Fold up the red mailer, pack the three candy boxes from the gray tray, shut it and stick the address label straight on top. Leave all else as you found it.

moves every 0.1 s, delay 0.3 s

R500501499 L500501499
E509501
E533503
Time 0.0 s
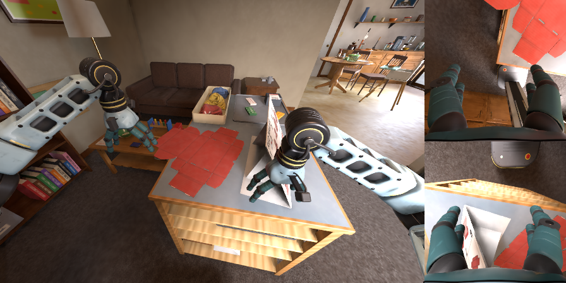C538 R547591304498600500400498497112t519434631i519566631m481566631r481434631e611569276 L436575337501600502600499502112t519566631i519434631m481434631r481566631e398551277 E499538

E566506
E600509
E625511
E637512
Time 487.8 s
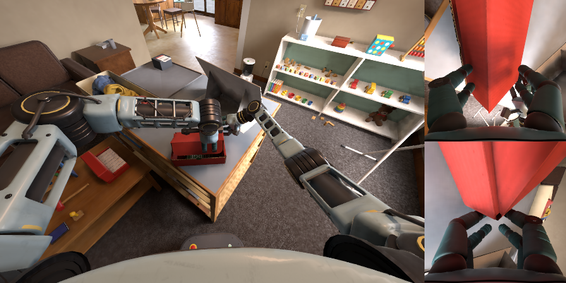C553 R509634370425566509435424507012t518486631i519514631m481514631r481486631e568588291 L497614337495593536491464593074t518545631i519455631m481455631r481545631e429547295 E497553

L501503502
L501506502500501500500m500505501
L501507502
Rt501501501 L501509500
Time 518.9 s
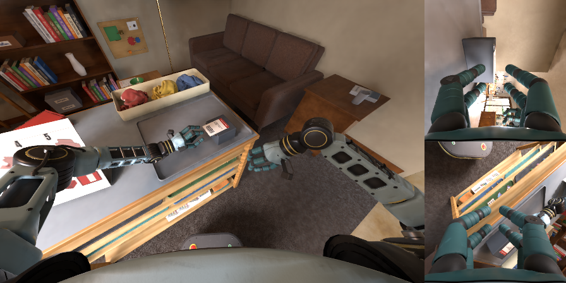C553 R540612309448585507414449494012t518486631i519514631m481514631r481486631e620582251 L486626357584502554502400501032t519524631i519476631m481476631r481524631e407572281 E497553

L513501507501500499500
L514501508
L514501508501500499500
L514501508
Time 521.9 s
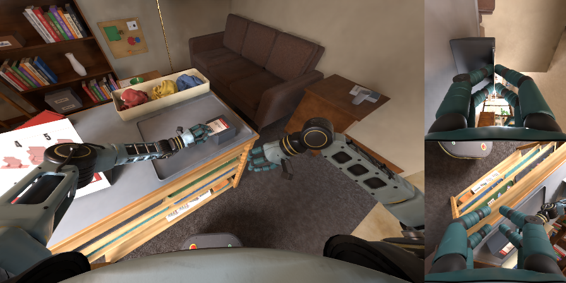C553 R540612309448585507414449494012t518486631i519514631m481514631r481486631e620582251 L496626363584500554500400501000t518504631i519493631m481493630r481505630e416576285 E497553

hold
hold
L498500499
hold
hold
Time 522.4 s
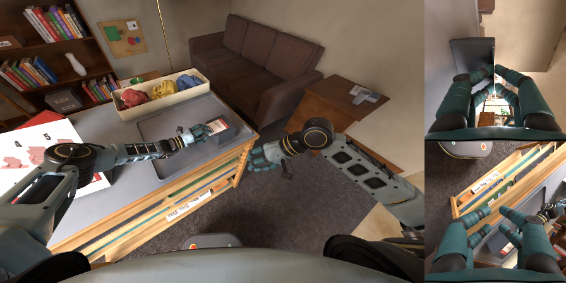C553 R540612309448585507414449494012t518486631i519514631m481514631r481486631e620582251 L496626363584500554500400500000t518504630i519493631m481494630r481505630e416576285 E497553

hold
L498500499
L498499498
L498497498
L498496498
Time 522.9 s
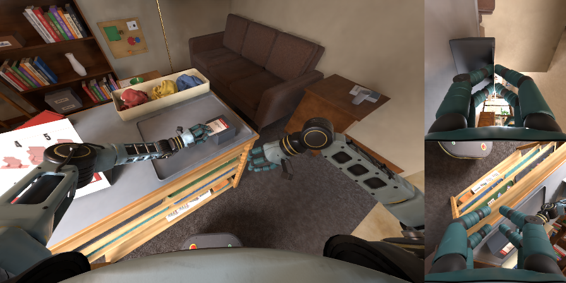C553 R540612309448585507414449494012t518486631i519514631m481514631r481486631e620582251 L496626363584500554500400500000t518504630i519493631m481494630r481505630e416576285 E497553

L497495498
L496494497
L497494497
L498494497
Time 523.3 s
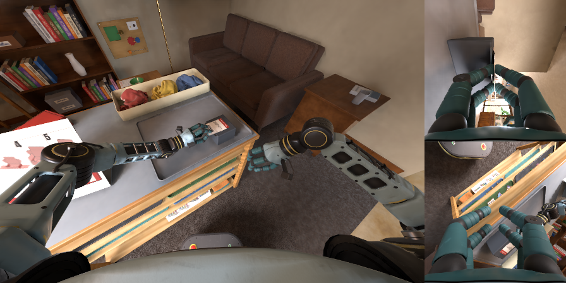C553 R540612309448585507414449494012t518486631i519514631m481514631r481486631e620582251 L496625362584501554500400501000t518504630i519493631m481494630r481505630e416575285 E497553

L497495498
L497495498
L496496497
L496496497
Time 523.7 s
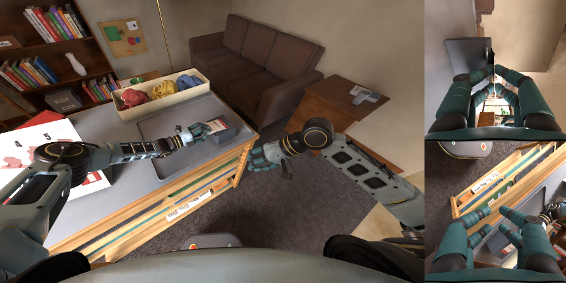C553 R540612309448585507414449494012t518486631i519514631m481514631r481486631e620582251 L495623362584501554500400501000t518504630i519493631m481494630r481505630e414574285 E497553

L496497497
L497497497
L498499498501500500500
hold
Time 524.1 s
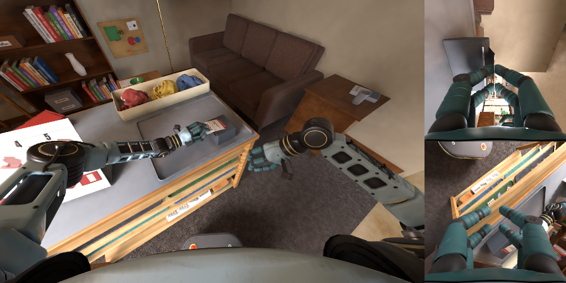C553 R540612309448585507414449494012t518486631i519514631m481514631r481486631e620582251 L494621361584501554500400501000t518504630i519493631m481494630r481505630e412572284 E497553

hold
L500500499
hold
hold
hold
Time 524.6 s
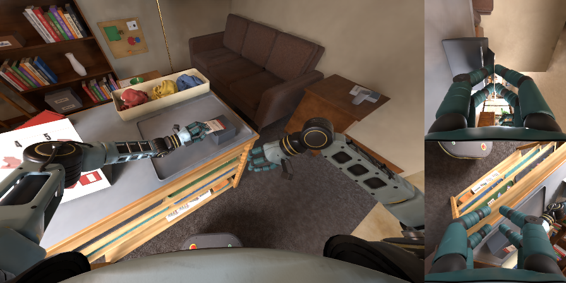C553 R540612309448585507414449494012t518486631i519514631m481514631r481486631e620582251 L493621361584500554500400500000t518504630i519493631m481494630r481505630e411572284 E497553

L497495499e497492502
L495488498
L491479495
L488474493
L487473490
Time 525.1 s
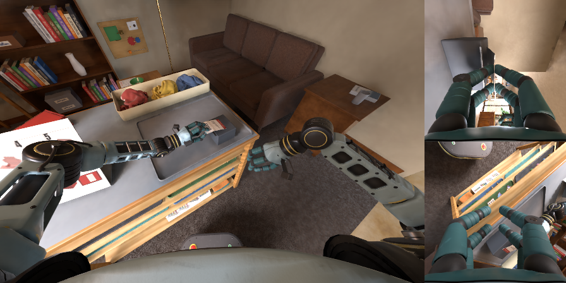C553 R540612309448585507414449494012t518486631i519514631m481514631r481486631e620582251 L493620361584500554500400500000t518504630i519493631m481494630r481505630e411571284 E497553

L487475487
L489479481
L491483476i500527483r500478487
L494486470
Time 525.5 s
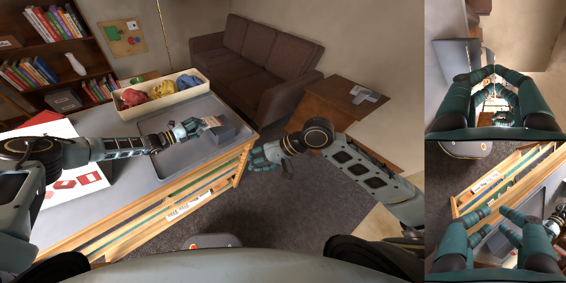C553 R540612309448585507414449494012t518486631i519514631m481514631r481486631e620582251 L490611359584500554500400500000t518504630i519493631m481494630r481505630e405566282 E497553

L496489465
L497492463
L496495463
L495498465
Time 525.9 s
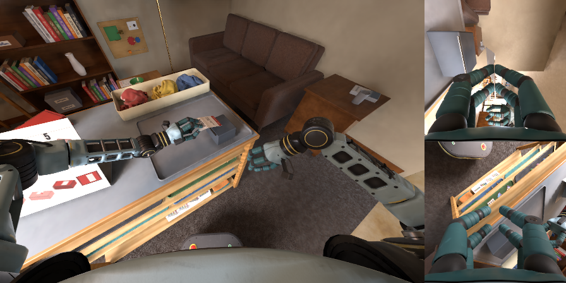C553 R540612309448585507414449494012t518486631i519514631m481514631r481486631e620582251 L487606351584501554501400500000t518504630i519493631m481494630r481505630e397562277 E497553

L494500466
L493501466
L493501466500501499500
L493501466
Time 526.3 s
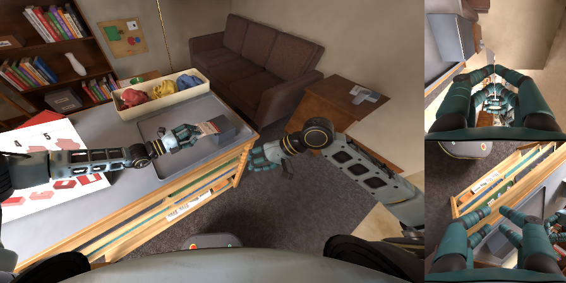C553 R540612309448585507414449494012t518486631i519514631m481514631r481486631e620582251 L485604340584501554501400500000t518504630i519493631m481494630r481505630e390561269 E497553

L493501466
L492501466
L492501466e489494479
L491501466
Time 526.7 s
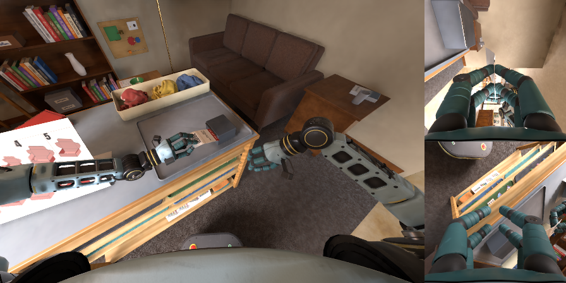C553 R540612309448585507414449494012t518486631i519514631m481514631r481486631e620582251 L483604329584500554500400500000t518504630i519493631m481494630r481505630e385561262 E497553

L491501466
L492501470
L494501476
L497501485
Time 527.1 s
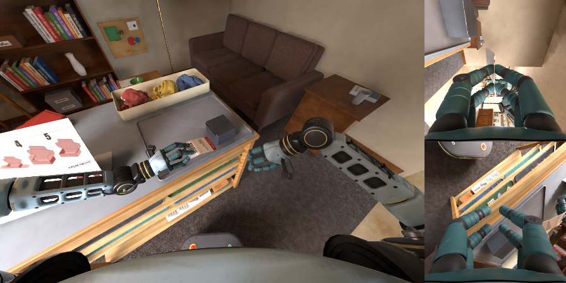C553 R540612309448585507414449494012t518486631i519514631m481514631r481486631e620582251 L480604317584500554500400500000t518504630i519493631m481494630r481505630e381560254 E497553

hold
hold
hold
hold
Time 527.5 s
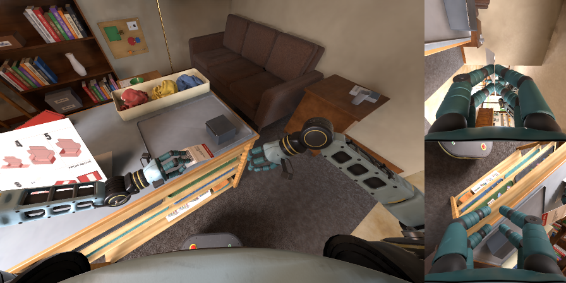C553 R540612309448585507414449494012t518486631i519514631m481514631r481486631e620582251 L478604310584500554500400500000t518504630i519493631m481494630r481505630e379559248 E497553

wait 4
B499501500
B497505501
L500501499 B493512502
B489519502
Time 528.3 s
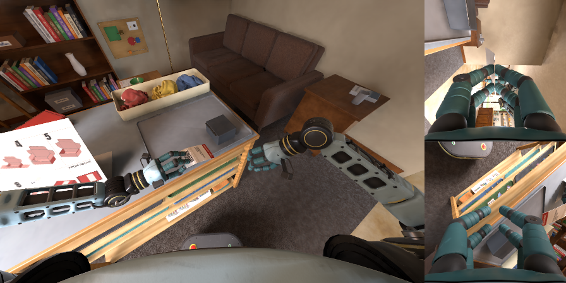C553 R540612309448585507414449494012t518486631i519514631m481514631r481486631e620582251 L479604310585500553500400500000t518504630i519493631m481494630r481505630e379559248 E497553

B485525503
B482530504
L499501498i500527482m500524485 B478536505
B475541505
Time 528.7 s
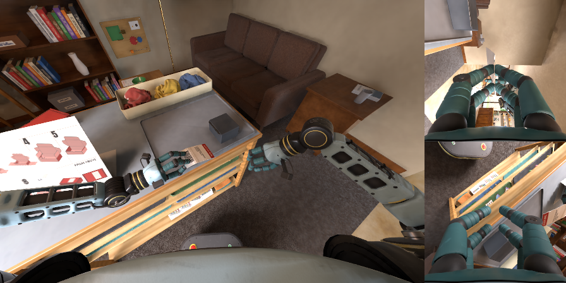C553 R540612309448585507414449494012t518486631i519514631m481514631r481486631e620582251 L478604310585500553500400500000t518504630i519493631m481494630r481505630e379559248 E497553

B472546506
B470551507
B468555507
B466558507
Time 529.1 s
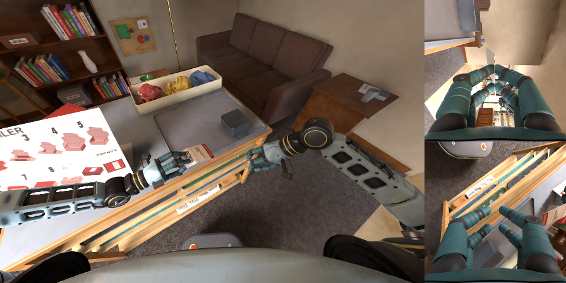C553 R540612309448585507414449494012t518486631i519514631m481514631r481486631e622582252 L478604310585500553500400500000t518504630i519493630m481494630r481505630e381559249 E497553

B463560508
B462562508
B461564508
B461565509
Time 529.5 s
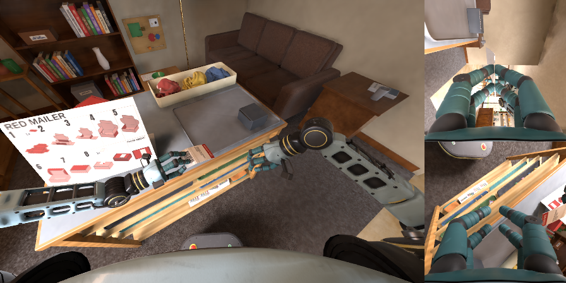C553 R540612309448585507414449494012t518486631i519514631m481514631r481486631e623582253 L479604310585500553500400500000t518504630i519493630m481494630r481505630e382559250 E497553

B461565509
B461565509
B462564508
B463562508
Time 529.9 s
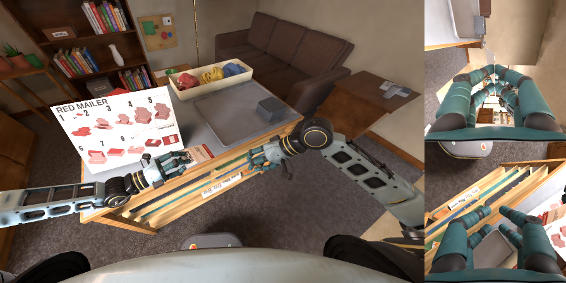C553 R540612309448585507414449494012t518486631i519514631m481514631r481486631e623582253 L479604310585500553500400500000t518504630i519493630m481494630r481505630e382559251 E497553

B464559508
L501501500 B466556507
B468553507
B470549506
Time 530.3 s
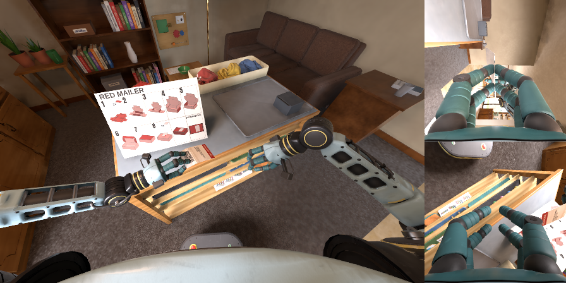C553 R540612309449585507414449494012t518486631i519514631m481514631r481486631e623582253 L479604310585500553500400500000t518504630i519493630m481494630r481505630e382559251 E497553

B473544506
B477539505
B480534505
B483529504
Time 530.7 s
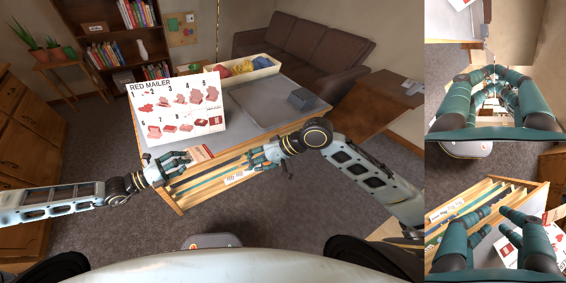C553 R540612309449586507414449494012t518486631i519514631m481514631r481486631e623582253 L479604310585500553500400500000t518504630i519493630m481494630r481505630e382560250 E497553

B487523503
B490516502
B494509501
B498504500
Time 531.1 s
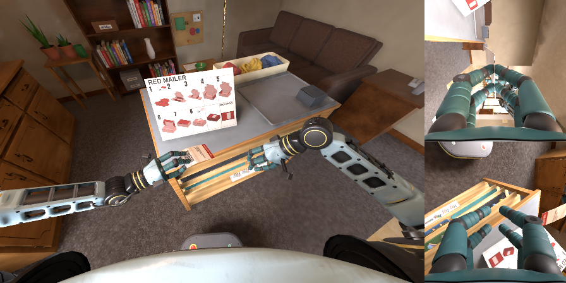C553 R540612309449586507414449494012t518486631i519514631m481514631r481486631e622582252 L479604310585500553500400500000t518504630i519493630m481494630r481505630e381560249 E497553

B500504496
B499509491
B498516485
L497501497501500499500 B497523480
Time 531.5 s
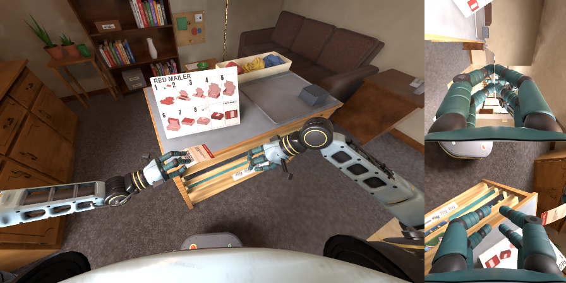C553 R540612310448585507414449494012t518486631i519514631m481514631r481486631e620582252 L479604310585500553500400500000t518504630i519493630m481494630r481505630e379560249 E497553

B496529475
B495535469
B495540464
B495545459
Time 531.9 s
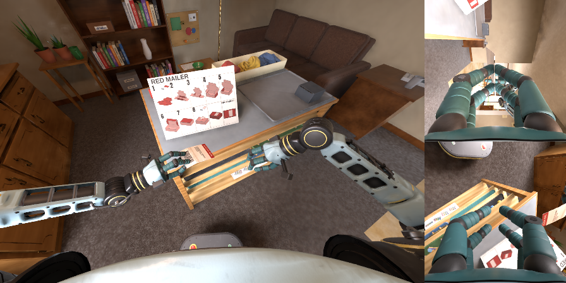C553 R540612309448585507414449494012t518486631i519514631m481514631r481486631e620582253 L478604310584499554500400500000t518504630i519493630m481494630r481505630e380559247 E497553

B495550455
B495555451
B495560447
Li500528481r500479487 B494563444
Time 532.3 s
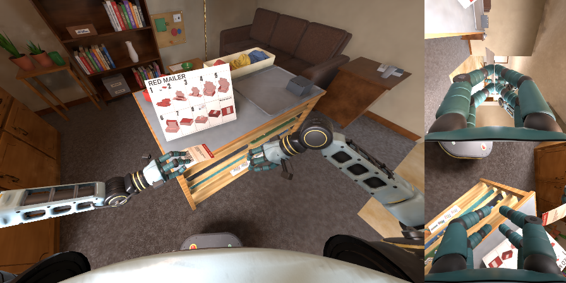C553 R540612309448585507414449494012t518486631i519514631m481514631r481486631e621582254 L478604310584499553499400499000t518504630i519493630m481494630r481505630e380560247 E497553

B494566441
B494569438
B494572436
B493573435
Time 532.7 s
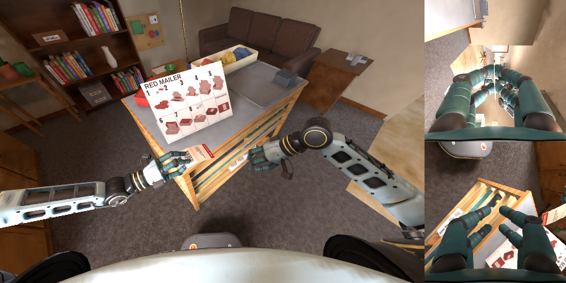C553 R540612309448585507414449494012t518486631i519514631m481514631r481486631e622582255 L479604310584499553499400499000t518504630i519493630m481494630r481505630e382560246 E497553

B493574434
B494574433
B494574434
B494573434
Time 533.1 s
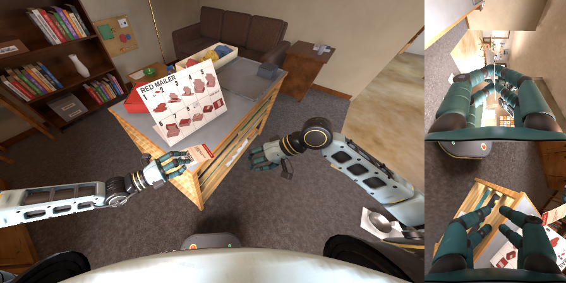C553 R540612309448585507414449494012t518486631i519514631m481514631r481486631e623582255 L479604310584499553499400499000t518504630i519493630m481494630r481505630e382560246 E497553

B494573435
B494571437
B494569439
B494565441
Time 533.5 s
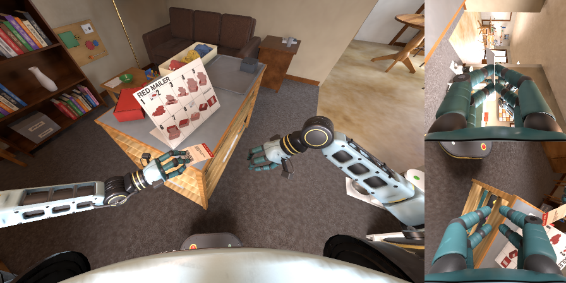C553 R540611309448585507414449494012t518486631i519514631m481514631r481486631e623582256 L479603310584499554499400499000t518504630i519493630m481494630r481505630e382559246 E497553

B494562444
B494558448
B494555451
B495550455
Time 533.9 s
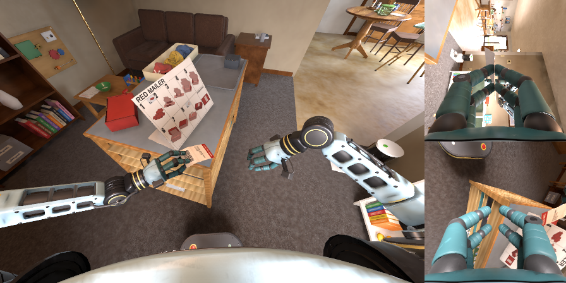C553 R540611309449585507414449494012t518486631i519514631m481514631r481486631e623582255 L479603310584499553499400499000t518504630i519493630m481494630r481505630e382559246 E497553

B495545460
B496539465
B496533470
B497527475
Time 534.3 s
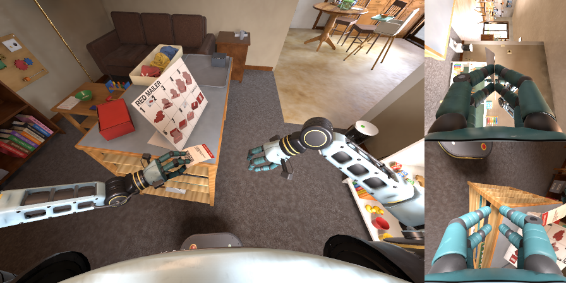C553 R540612309449585507414449494012t518486631i519514631m481514631r481486631e622582254 L479604310585499553499400499000t518504630i519493630m481494630r481505630e381560247 E497553

B497522481
B498516487
B498509492
B499504497
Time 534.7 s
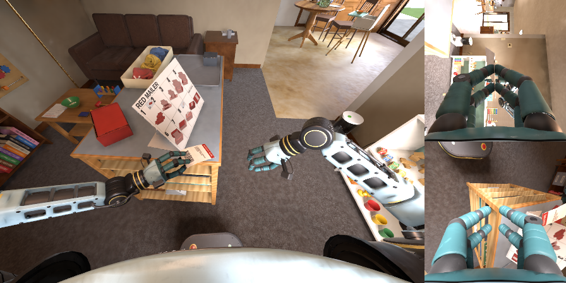C553 R540612309449585507414449494012t518486631i519514631m481514631r481486631e621582253 L479604310585499553499400499000t518504630i519493630m481494630r481505630e380560248 E497553

B500504498
B500510497
B499517495
B498525494
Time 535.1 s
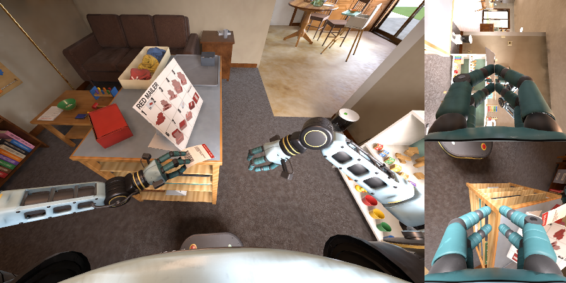C553 R540612309448585507414449494012t518486631i519514631m481514631r481486631e620582251 L479604310584499553499400499000t518504630i519493630m481494630r481505630e379560248 E497553

B497531492
B497537490
B497543489
B497548487
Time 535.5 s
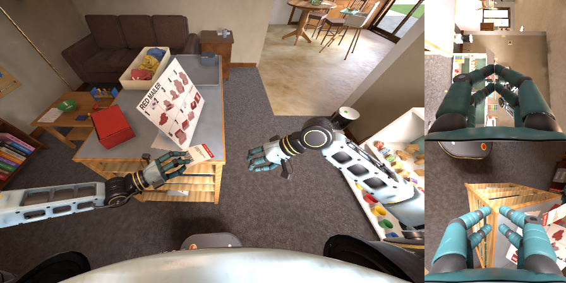C553 R540612309448585507414449494012t518486631i519514631m481514631r481486631e621582252 L478604310584499554499400499000t518504630i519493630m481494630r481505630e380560248 E497553

B496553485
B496557484
B496561484
B496565483
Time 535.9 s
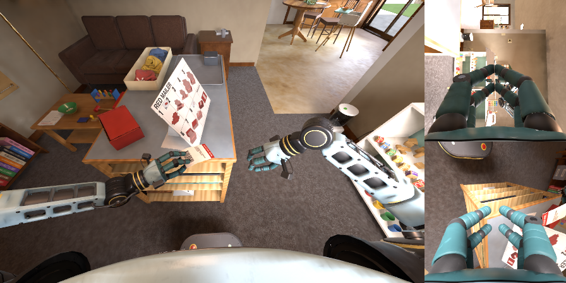C553 R540612309448585507414449494012t518486631i519514631m481514631r481486631e622582252 L478604310584499554499400499000t518504630i519493630m481494630r481505630e381560248 E497553

B496568482
B495570481
B495572480
B495574480
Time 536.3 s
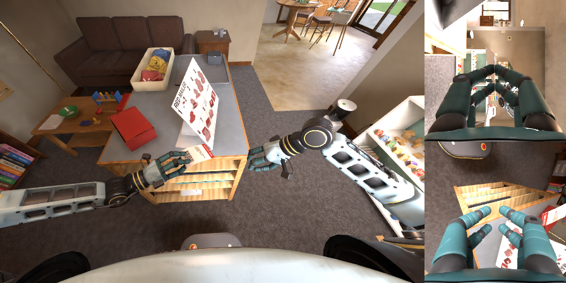C553 R540612309448585507414449494012t518486631i519514631m481514631r481486631e623582253 L478604310584499554499400499000t518504630i519493630m481494630r481505630e382560248 E497553

B496574480
B496573480
B496572480
B495571481
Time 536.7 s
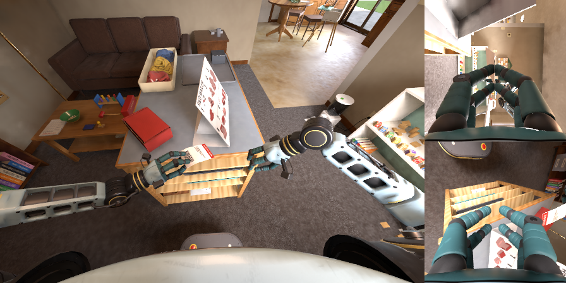C553 R540612309448585507414449494012t518486631i519514631m481514631r481486631e623582253 L479604310584499553499400499000t518504630i519493630m481494630r481505630e382560248 E497553

B495569481
B495567482
B496564483
B496560484
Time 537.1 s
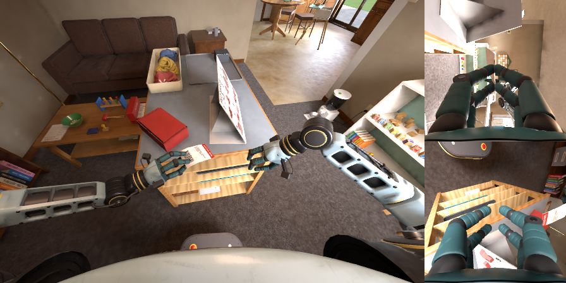C553 R540612309448585507414449494012t518486631i519514631m481514631r481486631e623582253 L479604310585499553499400499000t518504630i519493630m481494630r481505630e383560248 E497553

B497555485
B497550486
B497545488
B497540489
